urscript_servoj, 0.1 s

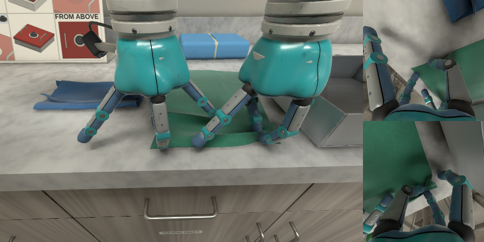R joints 73 39 -75 122 -102 92 81, 329 -115 12, 0 -7 -100, -96 -26 2, 0, tips 0 -5 122, 45 0 123, 0 8 123, -96 0 108. L joints 88 29 -87 112 -95 76 116, 332 33 13, 0 0 -100, 96 27 0, 29, tips 0 22 123, 96 0 109, 0 -21 123, -93 0 111. Torso joints 483. Base. Head 0 39. Camera 162 0 167, 78 0 -63, 0 -100 0
servoj([1.2716, 0.6852, -1.3042, 2.1231, -1.7735, 1.6105, 1.4084]) # right
rq_move(255) # right
set_thumb([0.000, -0.005, 0.122]) # right
set_index([0.045, 0.000, 0.123]) # right
set_middle([0.000, 0.008, 0.123]) # right
set_ring([-0.096, 0.000, 0.108]) # right
servoj([1.5379, 0.5082, -1.5183, 1.9569, -1.6501, 1.3299, 2.0268]) # left
rq_move(196) # left
set_thumb([0.000, 0.022, 0.123]) # left
set_index([0.096, 0.000, 0.109]) # left
set_middle([0.000, -0.021, 0.123]) # left
set_ring([-0.093, 0.000, 0.111]) # left
set_torso([0.483])
set_base([0.000, 0.000, 0.0000])
set_head([0.0014, 0.6798])

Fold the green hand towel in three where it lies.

servoj([1.2689, 0.6853, -1.3074, 2.1199, -1.7786, 1.6081, 1.4066]) # right
set_thumb([0.000, -0.002, 0.121]) # right
set_index([0.045, 0.000, 0.124]) # right
set_middle([0.000, 0.003, 0.120]) # right
set_ring([-0.098, 0.000, 0.107]) # right
servoj([1.5361, 0.5072, -1.5208, 1.9545, -1.6521, 1.3291, 2.0253]) # left
rq_move(210) # left
set_thumb([0.000, 0.018, 0.123]) # left
set_index([0.096, 0.000, 0.108]) # left
set_middle([0.000, -0.017, 0.123]) # left
set_ring([-0.097, 0.000, 0.108]) # left
set_base([0.000, 0.000, -0.0005])
